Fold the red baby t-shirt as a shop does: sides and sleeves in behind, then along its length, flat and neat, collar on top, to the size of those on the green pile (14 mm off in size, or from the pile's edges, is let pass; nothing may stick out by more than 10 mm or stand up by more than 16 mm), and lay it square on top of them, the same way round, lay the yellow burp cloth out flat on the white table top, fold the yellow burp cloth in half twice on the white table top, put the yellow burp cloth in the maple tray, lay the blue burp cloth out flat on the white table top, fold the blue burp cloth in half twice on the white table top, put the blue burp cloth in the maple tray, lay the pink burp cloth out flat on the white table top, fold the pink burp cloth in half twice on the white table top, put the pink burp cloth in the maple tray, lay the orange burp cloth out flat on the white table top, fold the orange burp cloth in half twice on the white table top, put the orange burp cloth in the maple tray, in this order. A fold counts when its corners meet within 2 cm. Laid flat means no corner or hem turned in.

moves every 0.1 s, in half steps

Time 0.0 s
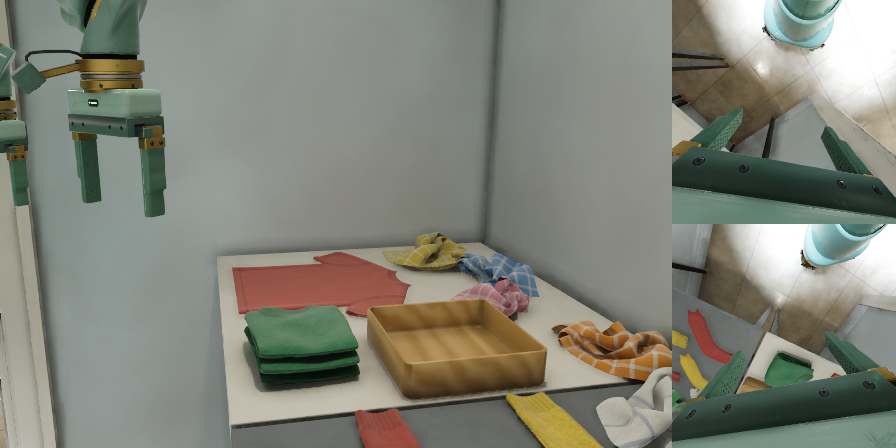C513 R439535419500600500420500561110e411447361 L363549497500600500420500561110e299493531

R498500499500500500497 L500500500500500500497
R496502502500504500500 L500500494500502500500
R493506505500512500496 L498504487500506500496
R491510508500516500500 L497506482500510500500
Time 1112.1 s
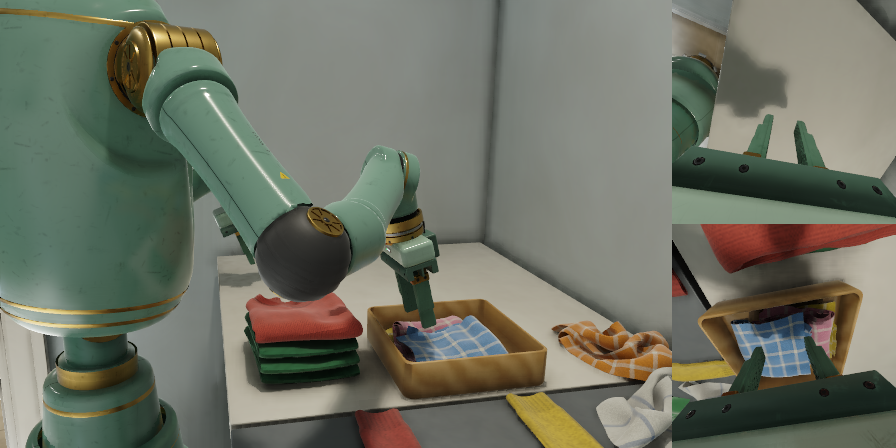C513 R532585462524597505472501596056e492540392 L462591554529594520590466529030e382574548

R511500509496480502500
R509500511495478503500
R509500511495476503500
R509502511495474503500
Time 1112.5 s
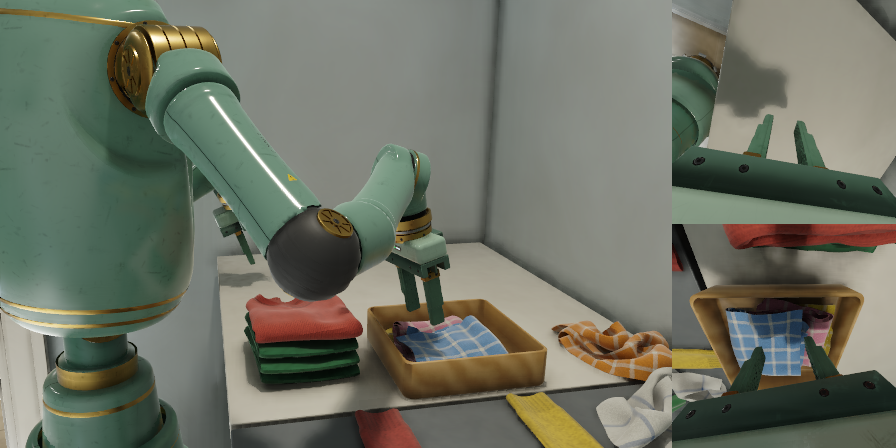C513 R534585464521598505457504590056e495541395 L462591554529594520590466529030e383574548

R511502512492472504500
R514500512492470504500
R512502513495470503500
R512504513493468505500e509510523
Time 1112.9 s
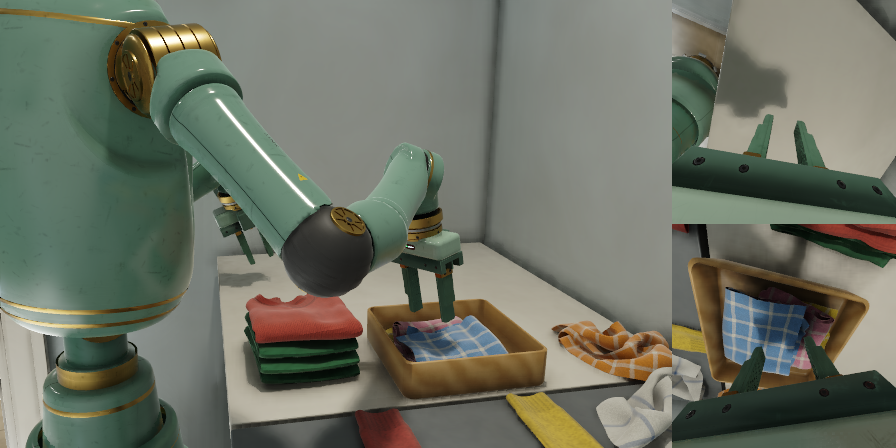C513 R537586466518598504440507579056e498541399 L462591554529594520590466529030e383574548

R514502512492468504500e511510525
R514502512493468502500e510508522
R512506510495470503500
R511510512495470503500
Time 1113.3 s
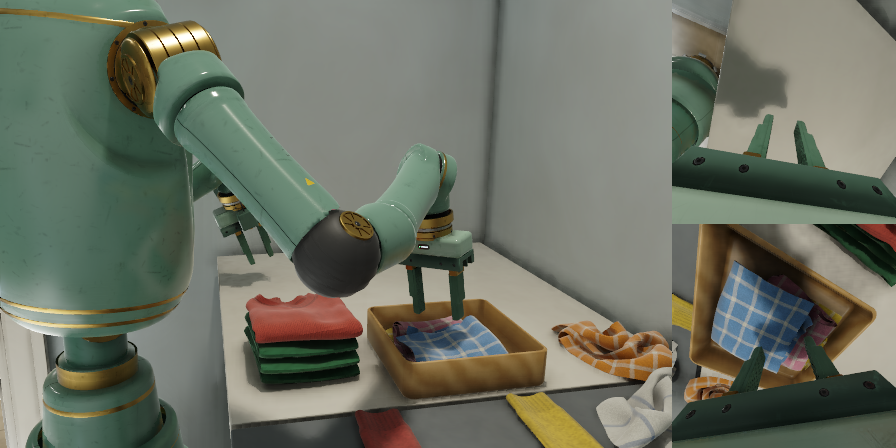C513 R540587469514599503422509561056e500543404 L462591554529594520590466529030e382574548

R509512511495472503500
R508512509495474503500
R508514509496474502500
R508514506496476502497
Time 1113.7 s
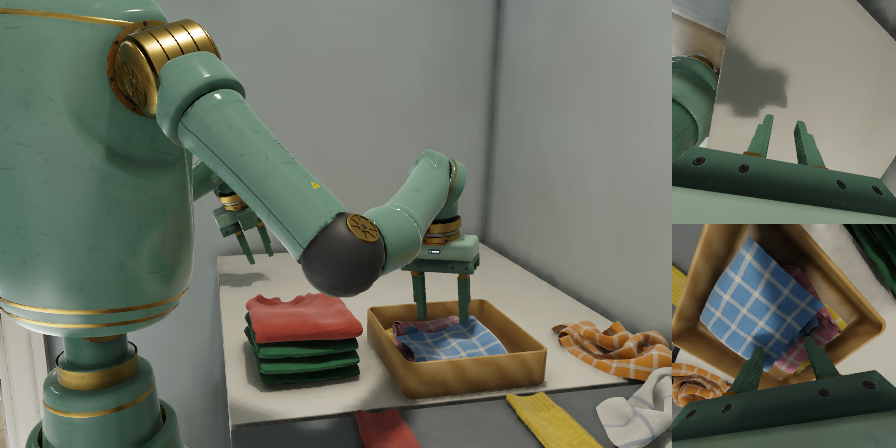C513 R542590472510599501409509540056e502545408 L462591554529594520590466529030e382574548

R506512505496480502507
R505510504497484500500
hold
R500500500500498500500
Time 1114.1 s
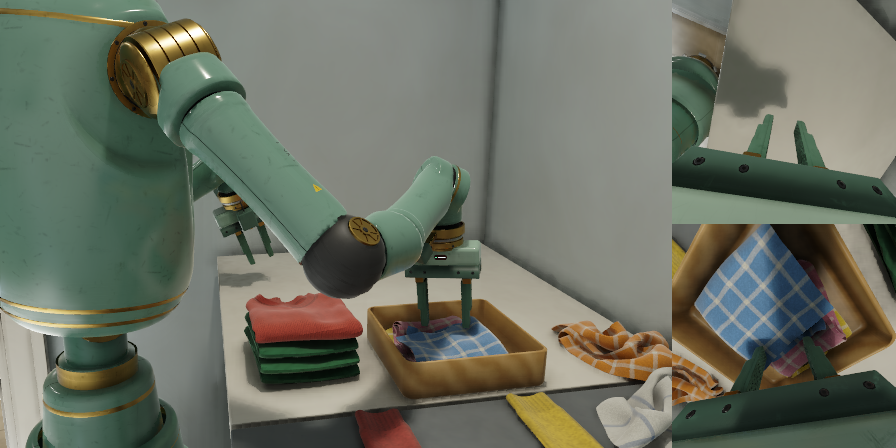C513 R543592472509600500405509529053e502546410 L462591554529594520590466529030e382574548

hold
hold
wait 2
R499502502
R497506503
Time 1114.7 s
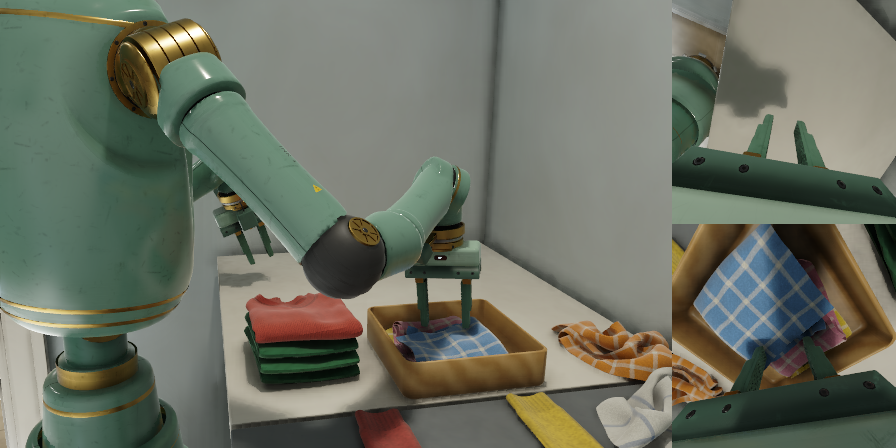C513 R543593473509600500405509529053e502546411 L462591554529594520590466529030e382574548

R496508502
R496508502
R497508503
R497508503
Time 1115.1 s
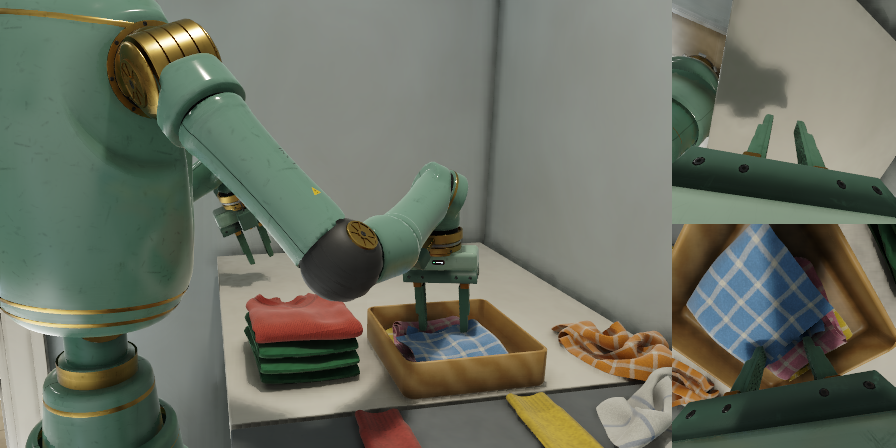C513 R543595473509600500405509529053e501547411 L462591554529594520590466529030e382574548

R499508502
R497508500
R497508500
R500508500e493510505
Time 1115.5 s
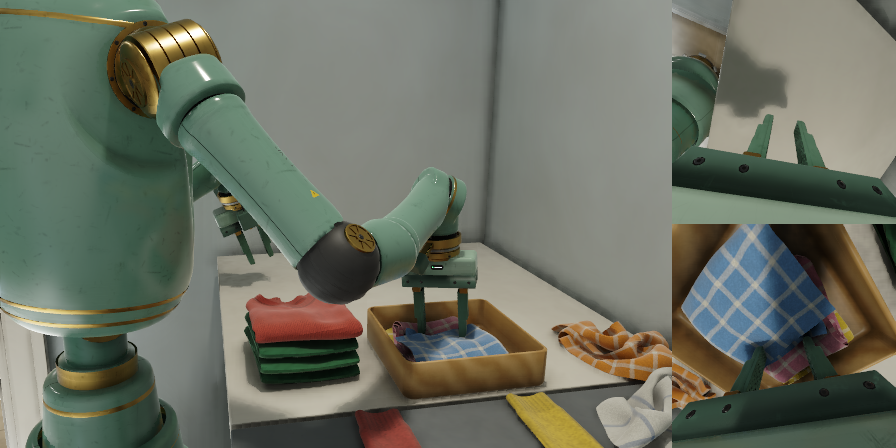C513 R543597473509600500405509529053e501548411 L462591554529594520590466529030e382574548

R500510500
R498510499
R498508499
R500510500
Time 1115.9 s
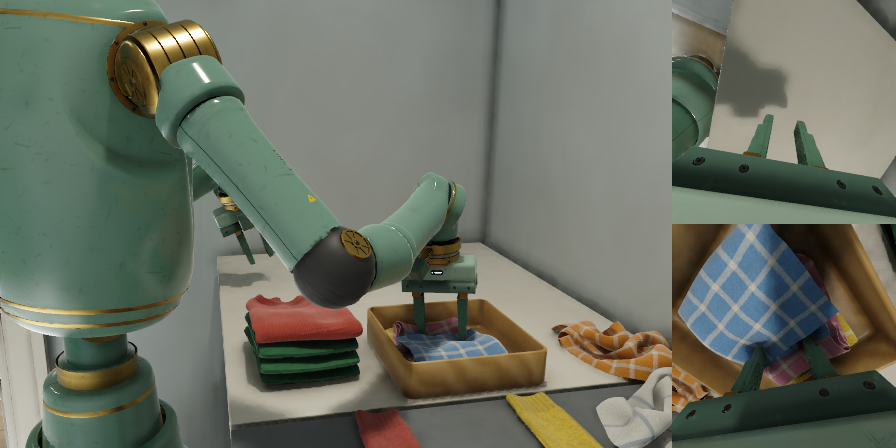C513 R543599473509600500405509529053e499550412 L462591554529594520590466529030e383574548

R500510500
R498496499
R498496499
hold
